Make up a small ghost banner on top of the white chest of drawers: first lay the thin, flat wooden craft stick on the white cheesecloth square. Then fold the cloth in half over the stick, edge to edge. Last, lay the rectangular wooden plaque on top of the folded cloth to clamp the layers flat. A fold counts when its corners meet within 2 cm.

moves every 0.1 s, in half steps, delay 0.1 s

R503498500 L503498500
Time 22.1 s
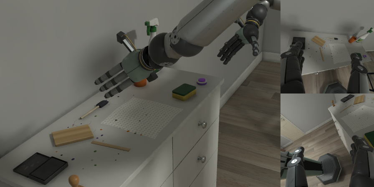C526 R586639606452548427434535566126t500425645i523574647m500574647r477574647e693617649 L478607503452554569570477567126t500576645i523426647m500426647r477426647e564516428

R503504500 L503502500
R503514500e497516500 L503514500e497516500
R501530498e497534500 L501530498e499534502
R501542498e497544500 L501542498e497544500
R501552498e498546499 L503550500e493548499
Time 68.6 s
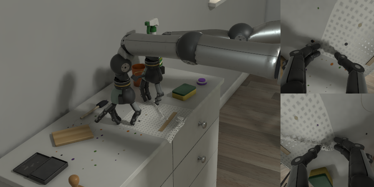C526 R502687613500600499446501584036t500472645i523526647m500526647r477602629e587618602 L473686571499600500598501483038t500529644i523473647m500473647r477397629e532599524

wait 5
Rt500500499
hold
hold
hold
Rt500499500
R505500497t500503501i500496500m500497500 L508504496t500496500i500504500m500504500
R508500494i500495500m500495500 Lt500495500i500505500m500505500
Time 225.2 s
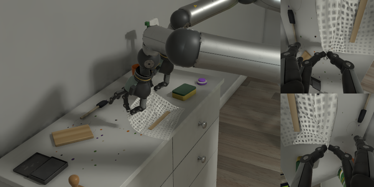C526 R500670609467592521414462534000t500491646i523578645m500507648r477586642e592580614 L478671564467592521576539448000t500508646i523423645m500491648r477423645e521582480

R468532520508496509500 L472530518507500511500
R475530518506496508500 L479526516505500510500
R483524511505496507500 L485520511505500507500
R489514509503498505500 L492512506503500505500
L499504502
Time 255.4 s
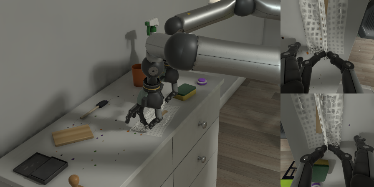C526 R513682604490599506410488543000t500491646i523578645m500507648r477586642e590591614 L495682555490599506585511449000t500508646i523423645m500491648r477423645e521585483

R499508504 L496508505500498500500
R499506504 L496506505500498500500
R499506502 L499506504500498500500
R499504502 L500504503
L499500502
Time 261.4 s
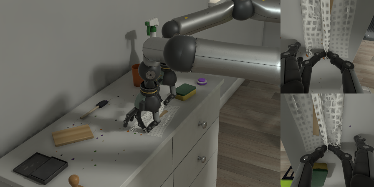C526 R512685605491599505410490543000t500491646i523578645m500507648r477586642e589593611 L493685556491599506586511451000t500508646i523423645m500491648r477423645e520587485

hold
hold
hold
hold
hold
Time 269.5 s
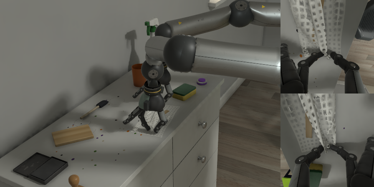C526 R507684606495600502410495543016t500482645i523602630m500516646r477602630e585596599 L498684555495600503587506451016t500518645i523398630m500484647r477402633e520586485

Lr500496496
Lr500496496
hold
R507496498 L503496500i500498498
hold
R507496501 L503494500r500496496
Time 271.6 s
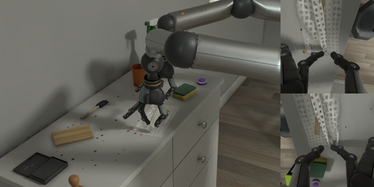C526 R512676602498600501410497543016t500482645i523603629m500516646r477603629e587588605 L499677554497600502588504452017t500518645i523399631m500484647r477401632e521583484

R531492482497500495500e508482512 L508484496e505482512
R522494490e505484504 L507488498497498497500r500496497e506482515
R514496496 Lr500498498e502494513
R507498498 Lr500497497
L503498500
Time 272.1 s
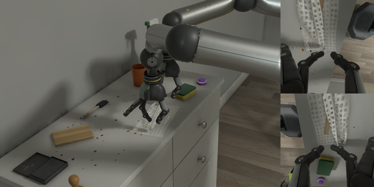C526 R516674599500600500410500543016t500482645i523603629m500516646r477603629e589584608 L500674554499600500589501454017t500518645i523399631m500484647r477399630e522580486

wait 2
L504498501
R503498500
L504498501
L504498501
hold
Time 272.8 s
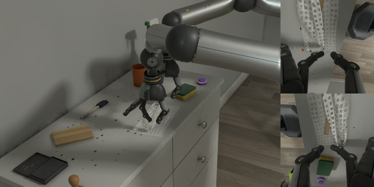C526 R516674599500600500410500543016t500482645i523603629m500516646r477603629e589584607 L500674554499600500589501454017t500518645i523399631m500484647r477397629e522580485

hold
Rt500497501i500499501m500503501r500499501
Rt500483505i500492506m500516504r500492506
Rt500463506i500482513m500537505r500482513
Rt500454501i500477514m500542501r500476515
Rt500459496i500479511m500541496r500479511
Ri500487506r500487506
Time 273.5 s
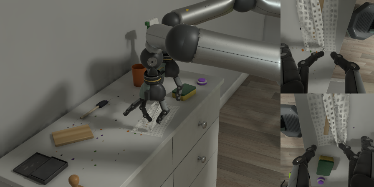C526 R516674599500600500410500543091t500446651i523583642m500554651r477583643e589584607 L500674554499600500589501454017t500518645i523399631m500484647r477397629e522580486

Rt500483495
hold
Rt500495498
R506500500t500498499
R510502495
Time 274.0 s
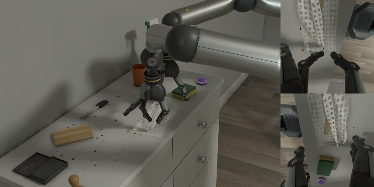C526 R516674599500600500410500543126t500425645i523574646m500573647r477574646e589584608 L500674554499600500589501454017t500518645i523399631m500484647r477397629e522580486

R515508492
R517514489
R516522490
R514530493
R508532496
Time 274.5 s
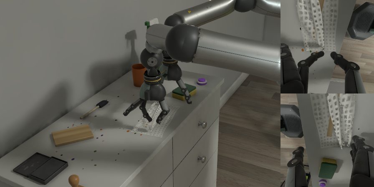C526 R519679597500600500410500543126t500424645i523574646m500573647r477574646e590586611 L500674554499600500589501454017t500518645i523399631m500484647r477397629e522580486

R506528500
R503522500
R504516501
R504510501
R504506501
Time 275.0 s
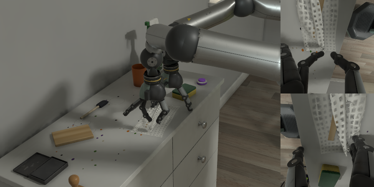C526 R519685597500600500410500543126t500424645i523574646m500573647r477574646e589590611 L500674554499600500589501454017t500518645i523399631m500484647r477397629e522580485

hold
hold
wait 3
Rm500500499
hold
hold
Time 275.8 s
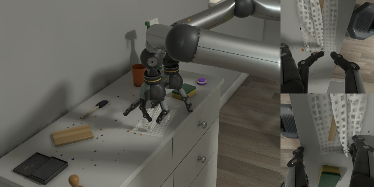C526 R519686597500600500410500543126t500424645i523574646m500573646r477574646e589590611 L500674554499600500589501454017t500518645i523399631m500484647r477397629e522580486

Rm500501500
hold
hold
hold
hold
hold
hold
hold
Ri500499501
hold
hold
hold
hold
Ri500499500
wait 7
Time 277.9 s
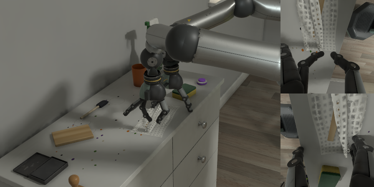C526 R519686597500600500410500543126t500424645i523574647m500575646r477574646e589590611 L500674554499600500589501454017t500518645i523399631m500484647r477397629e522580486

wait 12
R504502501
hold
hold
Rm500499500
hold
hold
hold
Rm500500501r500499501
hold
hold
hold
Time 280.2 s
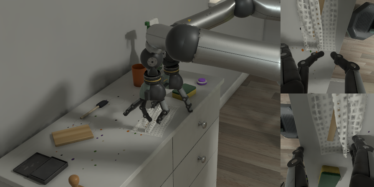C526 R519686597499600500410499543126t500424645i523574647m500575647r477574647e589590611 L500674554499600500589501454017t500518645i523399631m500484647r477397629e522580486

Rm500499500
Ri500498500
Rm500499500
Rm500499500
hold
Ri500500501r500499500
Rm500499501
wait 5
Rm500499500
hold
Ri500500499
Rm500499500
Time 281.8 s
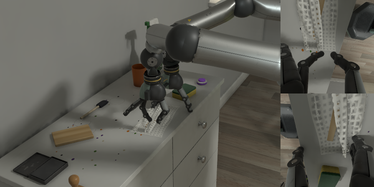C526 R519686597499600500410499543126t500424645i523574647m500574647r477574647e589590611 L500674554499600500589501454017t500518645i523399631m500484647r477397629e522580486

Rr500501500
hold
hold
Ri500500501r500499500
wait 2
Rm500497500
Rm500493501
Rm500485504
Rm500484504
Rm500485503
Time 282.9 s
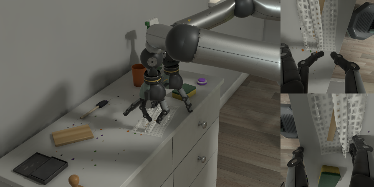C526 R519686597499600500410499543126t500424645i523574647m500568648r477574646e589590611 L500674554499600500589501454017t500518645i523399631m500484647r477397629e522580486

Rm500487502
Rm500487502
Rm500487501
hold
Rm500488501
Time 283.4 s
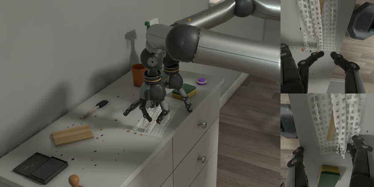C526 R519686597498600501410498543117t500424645i523574647m500558648r477574646e589590611 L500674554499600500589501454017t500518645i523399631m500484647r477397629e522580486

Rm500488501
Rm500488500
Rm500488500
Rm500489500
Rm500489499
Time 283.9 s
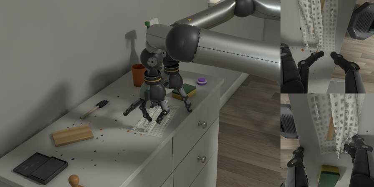C526 R519686597498600501410498543108t500424645i523574647m500550648r477574646e589590611 L500674554499600500589501454017t500518645i523399631m500484647r477397629e522580486

Rm500489499
hold
Rm500494500
hold
hold
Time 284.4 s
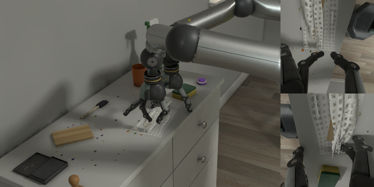C526 R519686597499600500410499543099t500424645i523574647m500541646r477574646e589590611 L500674554499600500589501454017t500518645i523399631m500484647r477397629e522580486

hold
hold
hold
hold
hold
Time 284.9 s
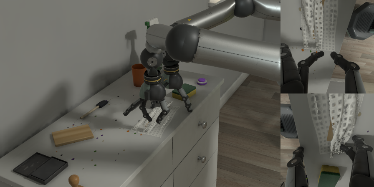C526 R519686597499600500410499543099t500424645i523574647m500541646r477574646e589590611 L500674554499600500589501454017t500518645i523399631m500484647r477397629e522580486

hold
hold
hold
hold
hold
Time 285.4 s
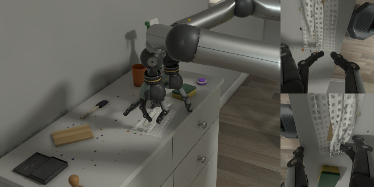C526 R519686597499600500410499543099t500424645i523574647m500541646r477574646e589590611 L500674554499600500589501454017t500518645i523399631m500484647r477397629e522580486

hold
hold
hold
hold
hold
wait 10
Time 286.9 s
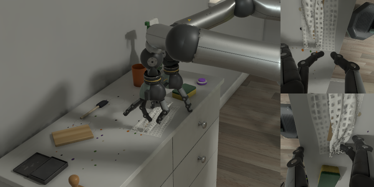C526 R519686597499600500410499543099t500424645i523574647m500541646r477574646e589590611 L500674554499600500589501454017t500518645i523399631m500484647r477397629e522580486

hold
hold
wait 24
Rm500514500
Rm500510501
hold
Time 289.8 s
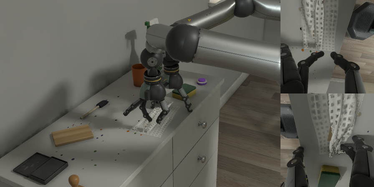C526 R519686597499600500410499543105t500424645i523574647m500547647r477574646e589590611 L500674554499600500589501454017t500518645i523399631m500484647r477397629e522580486

Rm500506501
Rm500506501
hold
Rm500505501
Rm500505501
Rm500505501
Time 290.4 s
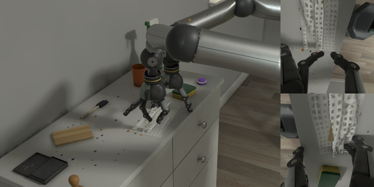C526 R519686597499600500410499543112t500424645i523574647m500554648r477574646e589590611 L500674554499600500589501454017t500518645i523399631m500484647r477397629e522580486

Rm500505500
Rm500505500
Rm500505500
Rm500504500
Rm500504500
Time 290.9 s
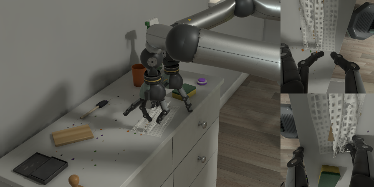C526 R519686597499600500410499543122t500424645i523574647m500564647r477574646e589590611 L500674554499600500589501454017t500518645i523399631m500484647r477397629e522580486

Rm500504500
hold
Rm500503500
Rm500503500
Rm500503500
Rm500503500
Rm500504500
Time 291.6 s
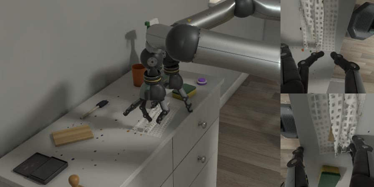C526 R519686597499600500410499543126t500424645i523574647m500570647r477574646e589590611 L500674554499600500589501454017t500518645i523399631m500484647r477397629e522580486

hold
hold
hold
hold
hold
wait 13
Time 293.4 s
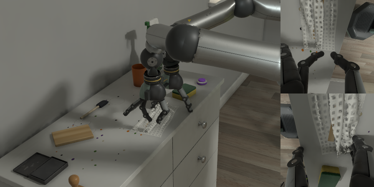C526 R519686597499600500410499543126t500424645i523574647m500575647r477574646e589590611 L500674554499600500589501454017t500518645i523399631m500484647r477397629e522580486

hold
hold
hold
hold
hold
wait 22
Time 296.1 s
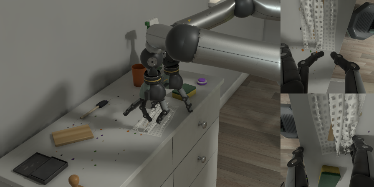C526 R519686597499600500410499543126t500424645i523574647m500575647r477574646e589590611 L500674554499600500589501454017t500518645i523399631m500484647r477397629e522580486

hold
hold
hold
hold
hold
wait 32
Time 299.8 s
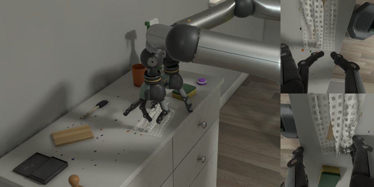C526 R519686597499600500410499543126t500424645i523574647m500575647r477574646e589590611 L500674554499600500589501454017t500518645i523399631m500484647r477397629e522580486

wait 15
R503496500
R503490500
R503480503500500500500
R502470507502500504500
R496462515505500510500
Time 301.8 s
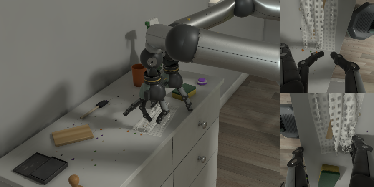C526 R519684597499600500410499543126t500424645i523574647m500574647r477574646e590588612 L500674554499600500589501454017t500518645i523399631m500484647r477397629e522580486

R492462522508500512500
R489466525510500513500e511476512
R489470525508500515500e511478515
R492476519507500511500e509486511
R496484515505500507500e505492504
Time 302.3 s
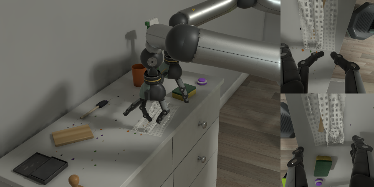C526 R515675603488599508411486542126t500424645i523574647m500574647r477574646e593582617 L500674554499600500589501454017t500518645i523399631m500484647r477397629e522580485

R499492507502500504500
hold
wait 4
Ri500501500
Ri500507497r500507497
Ri500514493r500517492
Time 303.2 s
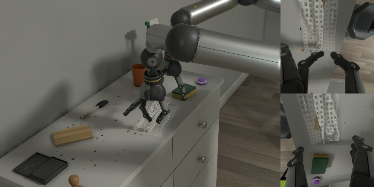C526 R515673604485599509411483542126t500424645i523576646m500574647r477575646e594581617 L500674554499600500589501454017t500518645i523399631m500484647r477397629e522580486

Ri500522486r500524486
Ri500517489
Ri500513491r500512491
Ri500508494r500507494
Ri500505496
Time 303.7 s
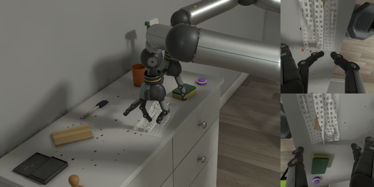C526 R515673604485599509411483542126t500424645i523601631m500574647r477601631e594581617 L500674554499600500589501454017t500518645i523399631m500484647r477397629e522580486

hold
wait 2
Rt500503500m500497500
Rt500507500m500493500
R503500500t500510500m500491500
Rt500511499m500490499
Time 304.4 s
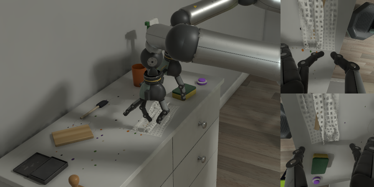C526 R514674604485599509411483542118t500431645i523602629m500567647r477603629e594581617 L500674554499600500589501454017t500518645i523399631m500484647r477397629e522580485

Rt500510499m500490499
Rt500508500m500490500
Rt500506500m500490500
Rt500506500m500489500
Rt500507500m500489500
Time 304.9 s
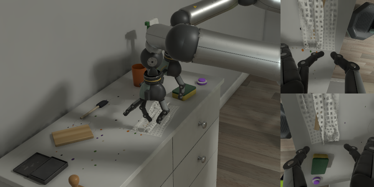C526 R514674604485599509411483542093t500442645i523602629m500552647r477603629e594581617 L500674554499600500589501454017t500518645i523399631m500484647r477397629e522580485

Rt500508500m500489500
Rt500508500m500489500
Rt500508500m500488500
Rt500509500m500488500
Rt500509500m500488500
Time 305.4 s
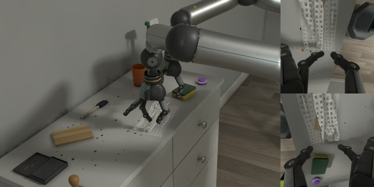C526 R514674604485599509411483542063t500453645i523602629m500533647r477603629e594581617 L500674554499600500589501454017t500518645i523399631m500484647r477397629e522580485

Rt500509500m500488500
Rt500509500m500489500
Rt500510500m500493500
Rt500511500m500494500
Rt500512500m500495500
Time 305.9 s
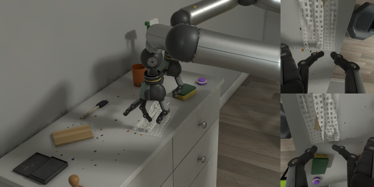C526 R514674604485599509411483542035t500466645i523602629m500519647r477603629e594581617 L500674554499600500589501454017t500518645i523399631m500484647r477397629e522580485

Rt500512500
Rt500512500
Rt500506498m500492497r500499501
Rt500502500m500500499r500500501
Rt500503500
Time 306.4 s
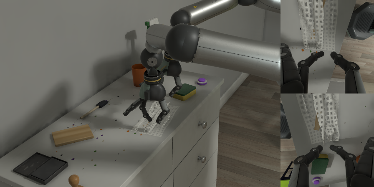C526 R514674604485599509411483542016t500479645i523602629m500513646r477602629e594581617 L500674554499600500589501454017t500518645i523399631m500484647r477397629e522580485

R504500501t500506498i500499500m500495498r500499501
Rt500514495i500497503m500481492r500496503
R504502501t500501500i500501499m500502501r500501499
R503504500r500503497
R503504500r500504496
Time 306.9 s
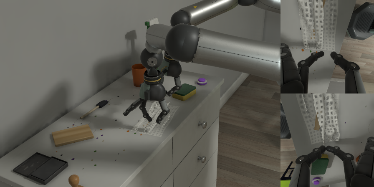C526 R515675604485599509411483542008t500485644i523602630m500511645r477599632e594582617 L500674554499600500589501454017t500518645i523399631m500484647r477397629e522580485

R503504500r500504496
R506504500r500503498
R506504500r500502498
R504504501r500503497
R503504500
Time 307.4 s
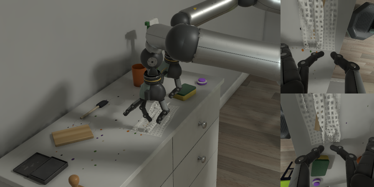C526 R515676604485599509411483542015t500482645i523603629m500515646r477601631e594582618 L500674554499600500589501454017t500518645i523399631m500484647r477397629e522580485

R503504500
R503504500
R504504501
R504504501
hold
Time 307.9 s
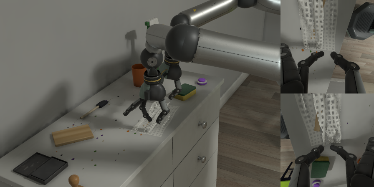C526 R515678604485599509411483542015t500482645i523603629m500515646r477603629e594583618 L500674554499600500589501454017t500518645i523399631m500484647r477397629e522580485

R502502501
R503502500
R503502500
hold
hold
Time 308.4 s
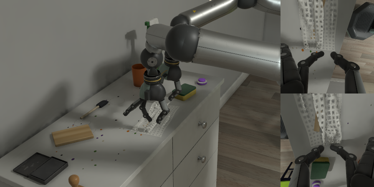C526 R514678604485599509411483542015t500482645i523603629m500515646r477603629e593584617 L500674554499600500589501454017t500518645i523399631m500484647r477397629e522580485

R506502500
R508504499
R510508498
R511510496
R510512498
R508512499
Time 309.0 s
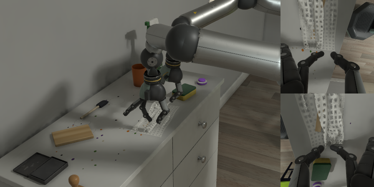C526 R516681603485599509411483542015t500482645i523603629m500515646r477603629e594585619 L500674554499600500589501454017t500518645i523399631m500484647r477397629e522580485

R506512500
R504510501
R503508500
R503508500
R503506500
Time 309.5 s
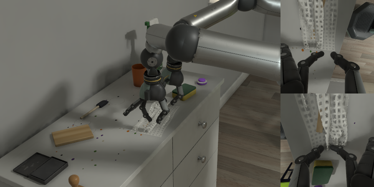C526 R516684603485599509411483542015t500482645i523603629m500515646r477603629e593587619 L500674554499600500589501454017t500518645i523399631m500484647r477397629e522580485

hold
hold
hold
hold
hold
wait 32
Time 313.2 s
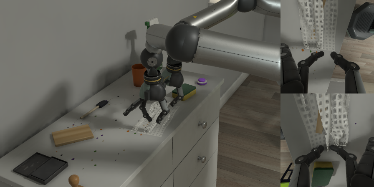C526 R516685603485599509411483542015t500482645i523603629m500515646r477603629e593588619 L500674554499600500589501454017t500518645i523399631m500484647r477397629e522580485

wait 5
R503500500
R502500501t500504500m500496500
hold
R502498501t500504500m500496500
R502498501t500504500m500496500
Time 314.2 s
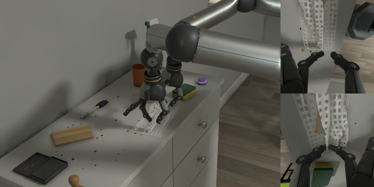C526 R516685604485599509411483542010t500485645i523603629m500512646r477603629e593588619 L500674554499600500589501454017t500518645i523399631m500484647r477397629e522580485

R502500501t500504500m500496500
R502500501t500504500m500496500
R502498501t500504500m500496500
R502498501t500504500m500496500
Rt500504500m500495500
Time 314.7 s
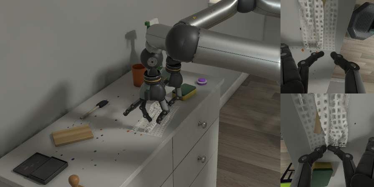C526 R516685604485599509411483542000t500490645i523603629m500507647r477603629e593588618 L500674554499600500589501454017t500518645i523399631m500484647r477397629e522580485

Rt500505500m500494500
Rt500506499m500493499
Rt500505498i500499501m500493497r500499501
Rt500509496i500496504m500487494r500496504
Rt500511495i500494505m500483492r500494505
Ri500494505r500494505
